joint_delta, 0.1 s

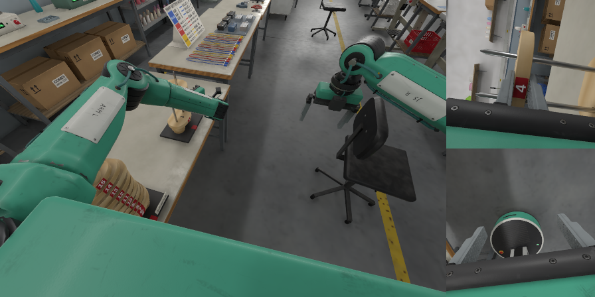R joints 82 41 -75 98 -94 100 -120, 611 -210 1054, 0 1 -100, -9 -100 -1, 110. L joints 87 17 -129 66 -151 107 40, 764 351 975, 39 92 1, 0 1 -100, 20. Torso joints 675. Base. Camera 129 15 1457, 59 13 -80, 22 -98 0

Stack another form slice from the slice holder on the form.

L443475494434491475521480 B500500500
